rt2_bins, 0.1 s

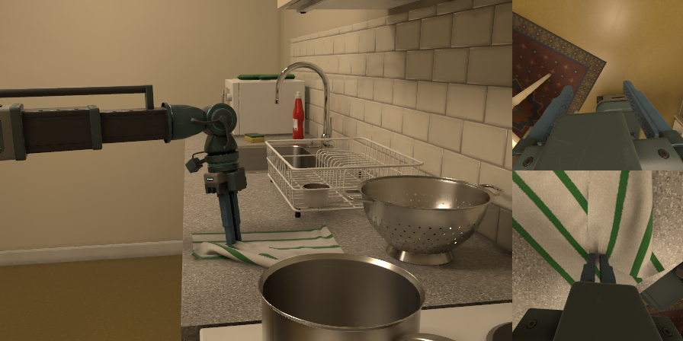R 172 -780 16, -11 -10 -99, -66 75 0, 6. L 794 169 13, 0 0 -100, 0 -100 0, 80. Camera -757 -702 361, 97 -13 -22, -14 -99 -1

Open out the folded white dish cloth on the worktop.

0 127 129 129 123 133 128 251 128 128 128 128 128 128 0
